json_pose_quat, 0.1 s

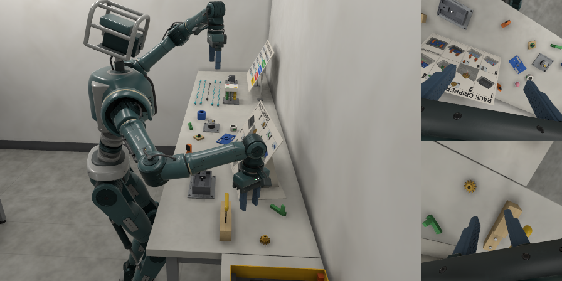R 418 -559 157, -1 1 -100, -91 -41 0, 40. L 417 4 469, 0 0 -100, 0 100 0, 110. Base. Camera 107 -1448 851, 18 87 -45, 98 -19 2
{"right": {"position": [0.418, -0.559, 0.157], "rotation": [0.001, -0.839, 0.544, 0.005], "gripper": 0.040}, "left": {"position": [0.417, 0.004, 0.469], "rotation": [0.001, -0.001, 1.000, 0.000], "gripper": 0.110}, "base": [0.000, 0.000, 0.000]}

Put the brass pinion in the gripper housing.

{"right": {"position": [0.454, -0.565, 0.112], "rotation": [0.002, -0.822, 0.569, -0.001]}, "left": {"rotation": [0.000, -0.001, 1.000, 0.000]}}
